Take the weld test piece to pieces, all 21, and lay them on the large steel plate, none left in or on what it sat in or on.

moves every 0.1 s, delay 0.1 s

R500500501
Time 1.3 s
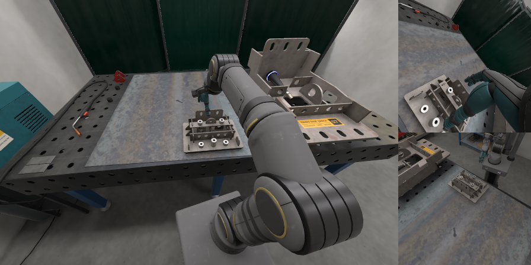C547 R506580366500600500470500595081t513490603i518589604m503589605e534547267

B504502497
B514508488
B528516476
B541523466
B549526460
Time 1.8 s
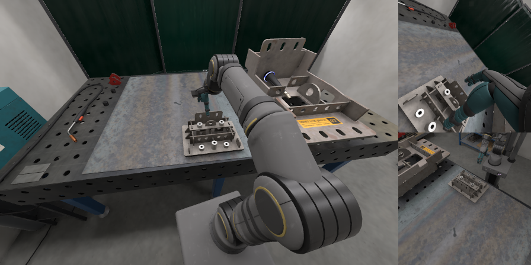C547 R506580367500600500470500595081t513490603i518589604m503589605e535547266

B551527458
B548526459
B541523465
B530517475
B516509487
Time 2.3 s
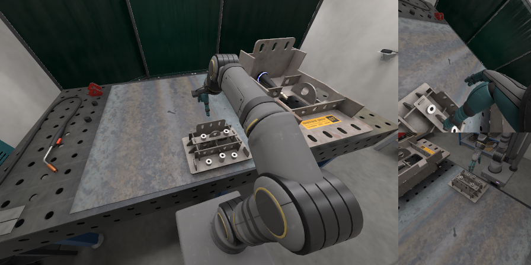C547 R506580366501600500470500595081t513490603i518589604m503589605e535547266

hold
hold
hold
hold
hold
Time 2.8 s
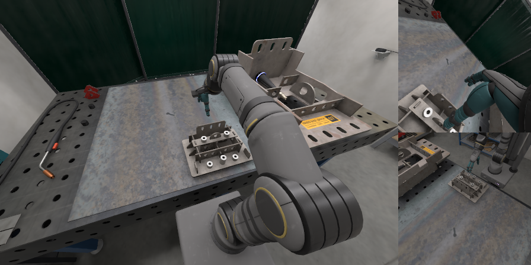C547 R506580366500600500470500595081t513490603i518589604m503589605e534547267

hold
R510511503500500501500t500503501i500497501m500496500
R520525505499500503500t500509501i500491501m500491500
R532543508498500505500t500512501i500489501m500488500
R537555508498500506500t500512500i500488500m500488500
R535565507498500507500t500511500i500490500m500488500
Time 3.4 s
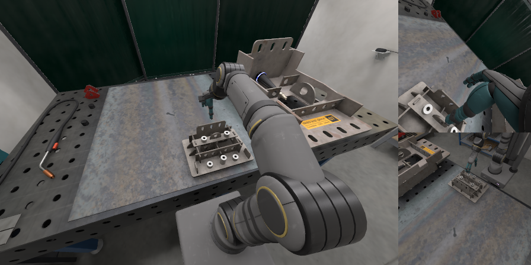C547 R512587367497600499470500595071t513498605i518580606m503581605e535547267

R529567505498500507500t500511500i500489500m500488500
R519560503498501506500t500513500i500489500m500488500
R510548502t500512500i500489500m500488500
R504529501499501502500t500510500i500489500m500489500
Rt500505500i500494500m500495500
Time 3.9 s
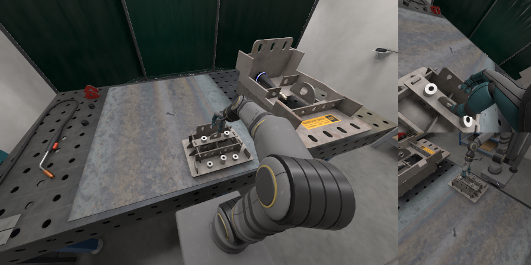C547 R523615369488599496470500596036t513515605i518564606m503563605e535547272

Rt500503500i500495500m500496500
Rt500502499i500497499
Rt501510498i500492498m500495499
Rt500502500i500498500m500499500
Rt501508498i500496499m500498499
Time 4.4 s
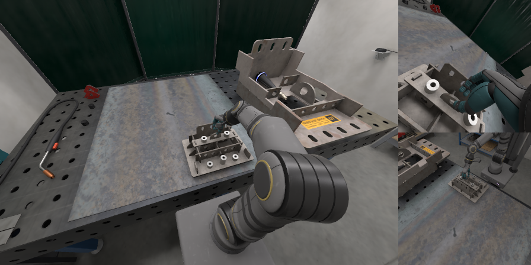C547 R523618369487599496471500596019t513523604i518554605m503555605e535547273

R500500501t499497501i500504501m500502500
R500500502
hold
Rt500498500
hold
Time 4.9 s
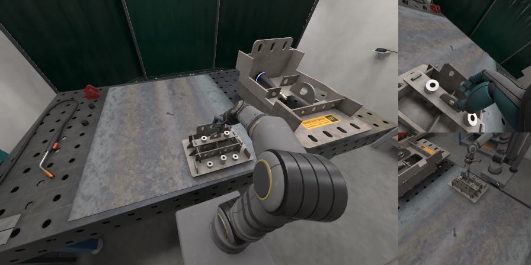C547 R523618370487599496471500596020t513523604i518556605m503556605e535547274

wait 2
R499506501
R498513502
R498518502
R499517502
R500511501
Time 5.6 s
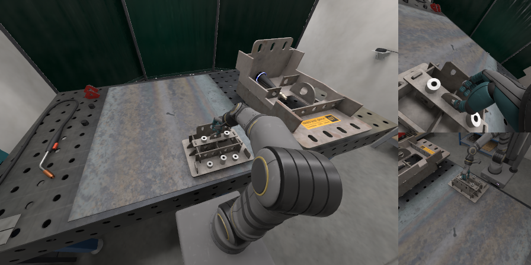C547 R522621370487599496471500596020t513523604i518556605m503556605e534547275

hold
hold
Rt500502500i500497500m500498500
Rt500505500i500494500m500496500
Rm500496500
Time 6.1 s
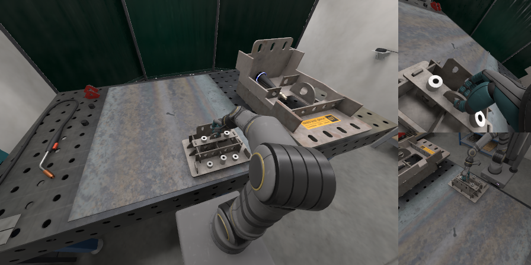C547 R522624370487599496471500596020t513523604i518555606m503555605e534547277

Rt500504500i500494500m500495500
Rt500504500i500494500m500495500
Ri500494500m500495500
Rt500504500i500494499m500495500
Rt500501500m500495500
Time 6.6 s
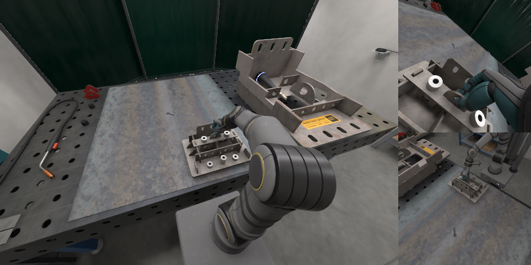C547 R522624370487599496471500596006t513529604i518546606m503548605e534547277

Rt500499500i500499499m500495500
R500497501t500505498i499496498m500500499
R500493501t501512496i499493497m500500498
R500487501t502517494i499491497m500498498
R500484501t502515495
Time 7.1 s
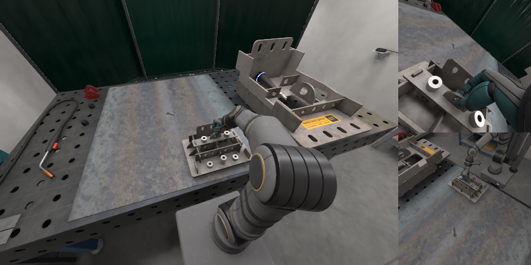C547 R522623370487599496471500596003t513529604i517544605m503545605e534547276

R500487501t501513495
Rt501512496i499490496m501496498
hold
hold
R499485502498500499500
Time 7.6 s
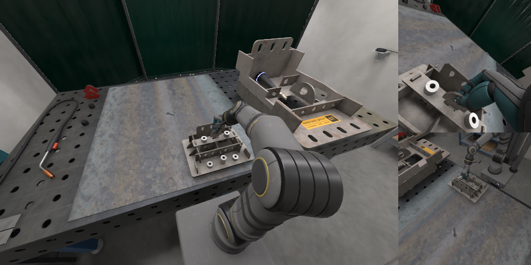C547 R522619370487599496471500596002t512531604i517544606m504546605e534547275

R496471507496500499500
R487458520493500498500
R478458535490500497500
R467469550487500496500
R461488558485500495500
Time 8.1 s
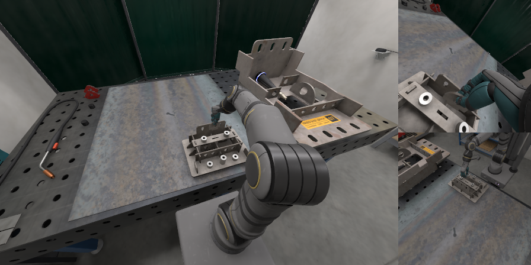C547 R518607376489599488471508595002t512531604i517544606m504546605e531547280

R462517557485500495500
R468541550485500495500
R476560538486500496500
R483570527486500496500
R490574516488500497500
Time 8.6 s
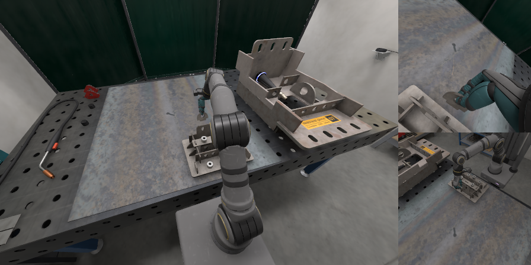C547 R504615397497593464472534590002t512531604i517544606m504546605e519560313

R494571509489500497500
R497558504493500498500
R499543503496500498500
R499528507498500499500
R497520512t502510497i500493497
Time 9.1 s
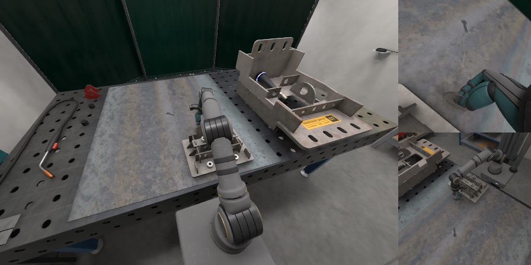C547 R500643401501587450474549583002t512531604i517544606m504546605e516576327

R497515511t501503499i500497499m500499499
R499512504t500499500i500501500m500501500
R500507500t499498500m500501500
Rt500499500i500500499m500502500
Rt500498500i500501499m500503500
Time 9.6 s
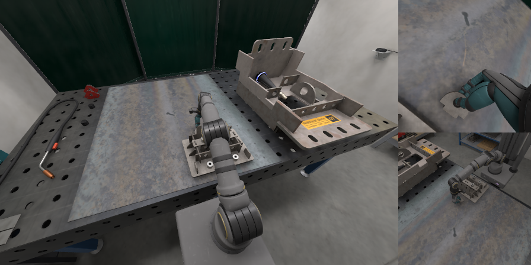C547 R499650404502586449475550583006t512528604i517547606m504547605e515582331

Rt500495500i499507499m500506500
R501499500t501495500i500509499
Rt501497500i501509499m500504500
Rt501500500i501506500m499502500
Rt500501500i501500501
